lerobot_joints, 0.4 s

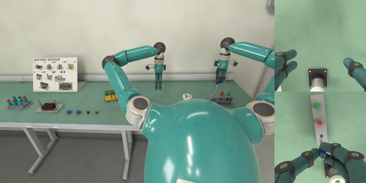R joints 129 73 -81 93 -70 99 50, 525 -225 184, 0 0 -100, -100 0 0, 0, tips 0 -9 145, 12 8 146, -12 9 146. L joints 130 70 -78 105 -67 96 66, 469 159 177, 0 0 -100, 100 1 0, 85, tips 0 52 146, 12 -50 146, -12 -50 146. Torso joints 390. Camera -411 143 645, 84 16 -51, 15 -99 -5
{"right_j1.pos": 129.1, "right_j2.pos": 72.5, "right_j3.pos": -80.6, "right_j4.pos": 92.5, "right_j5.pos": -69.6, "right_j6.pos": 98.9, "right_j7.pos": 50.0, "right_grip.pos": 0, "right_thumb_x.pos": 0.0, "right_thumb_y.pos": -8.9, "right_thumb_z.pos": 145.1, "right_index_x.pos": 11.5, "right_index_y.pos": 7.8, "right_index_z.pos": 146.0, "right_middle_x.pos": -11.5, "right_middle_y.pos": 9.5, "right_middle_z.pos": 146.5, "left_j1.pos": 130.3, "left_j2.pos": 69.6, "left_j3.pos": -78.2, "left_j4.pos": 105.4, "left_j5.pos": -66.8, "left_j6.pos": 96.1, "left_j7.pos": 66.1, "left_grip.pos": 67, "left_thumb_x.pos": 0.0, "left_thumb_y.pos": 51.5, "left_thumb_z.pos": 145.6, "left_index_x.pos": 11.5, "left_index_y.pos": -50.3, "left_index_z.pos": 146.5, "left_middle_x.pos": -11.5, "left_middle_y.pos": -50.4, "left_middle_z.pos": 146.5, "t1.pos": 389.8}

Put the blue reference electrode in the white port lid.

{"right_j1.pos": 131.0, "right_j2.pos": 69.3, "right_j3.pos": -79.6, "right_j4.pos": 92.2, "right_j5.pos": -68.4, "right_j6.pos": 100.1, "right_j7.pos": 53.8, "right_grip.pos": 0, "right_thumb_x.pos": 0.0, "right_thumb_y.pos": 0.2, "right_thumb_z.pos": 140.9, "right_index_x.pos": 11.5, "right_index_y.pos": 1.8, "right_index_z.pos": 143.5, "right_middle_x.pos": -11.5, "right_middle_y.pos": 2.0, "right_middle_z.pos": 143.0, "left_j1.pos": 130.3, "left_j2.pos": 69.7, "left_j3.pos": -78.2, "left_j4.pos": 105.3, "left_j5.pos": -66.8, "left_j6.pos": 96.1, "left_j7.pos": 66.1, "left_grip.pos": 68, "left_thumb_x.pos": 0.0, "left_thumb_y.pos": 52.0, "left_thumb_z.pos": 145.5, "left_index_x.pos": 11.5, "left_index_y.pos": -50.7, "left_index_z.pos": 146.5, "left_middle_x.pos": -11.5, "left_middle_y.pos": -50.7, "left_middle_z.pos": 146.5, "t1.pos": 389.8}
